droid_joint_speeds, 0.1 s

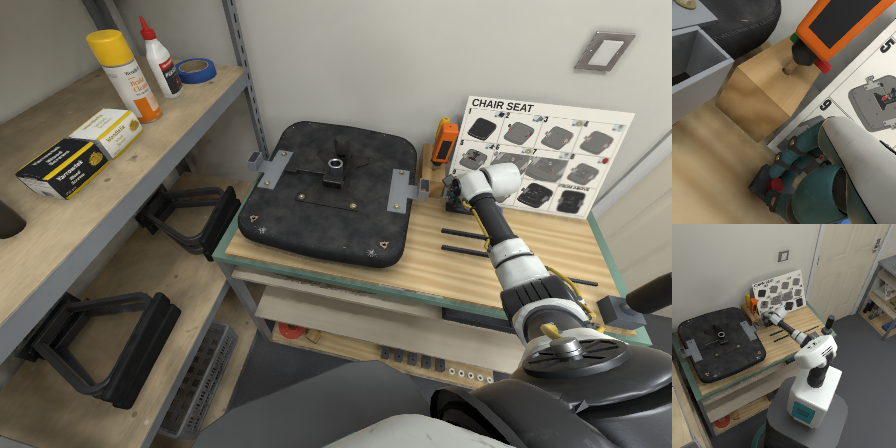R joints 19 40 69 30 -55 13, 505 -577 42, 1 -1 -100, 91 -41 2, 10, tips 15 34 125, 24 59 126, 7 59 126, -10 40 66, -21 39 60. Torso joints 381. Base. Head -20 50. Camera 72 -32 677, 59 -22 -78, -34 -94 0

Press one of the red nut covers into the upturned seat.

[-0.01, 0.01, 0.02, 0.00, -0.01, 0.01, 1.00, 0.000, 0.008, -0.016, -0.002, 0.007, -0.011, 0.000, 0.000, 0.000, 0.000, 0.001, -0.017, -0.002, 0.000, -0.018, 0.000, 0.000, 0.000, 0.00, 0.00, 0.00]
